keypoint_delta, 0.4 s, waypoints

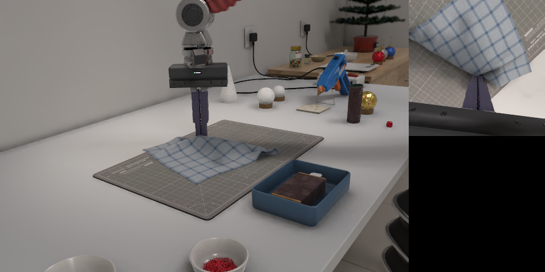R -20 291 864, 0 100 0, -100 0 9, 2. Camera 314, -2 32 95, 100 5 0

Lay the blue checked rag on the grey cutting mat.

R501505500527500497472500502
